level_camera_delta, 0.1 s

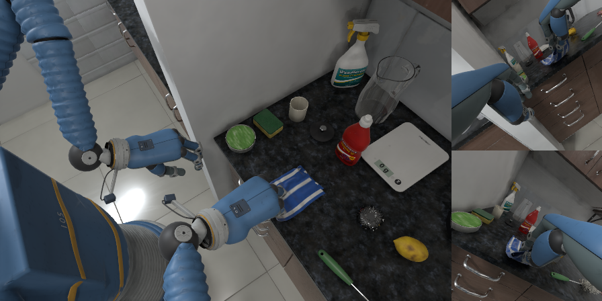R 37 783 258, 33 92 20, 79 -39 48, 0, tips 26 63 198, 43 81 200, 12 83 199, -18 68 90. L -210 830 402, 28 95 12, -88 31 -37, 34, tips 26 -45 198, 42 -105 200, 11 -104 199, -19 -64 106. Camera 865, -9 87 48, 99 10 0

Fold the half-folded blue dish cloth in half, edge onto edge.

R484519492513499479500t504535486i494483493m498485492r500500500 L500500500500500500500t500501500r500499500
